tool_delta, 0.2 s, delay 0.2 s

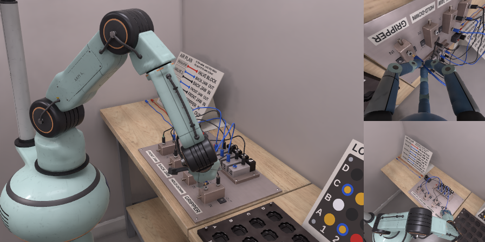R 65 643 944, 12 70 70, 35 -69 63, 8, tips 0 -16 147, 9 5 148, -9 4 147. Camera 755, -1 44 90, 100 2 0

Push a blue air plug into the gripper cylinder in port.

R499497503500500500497t500500500i498499499m501499499
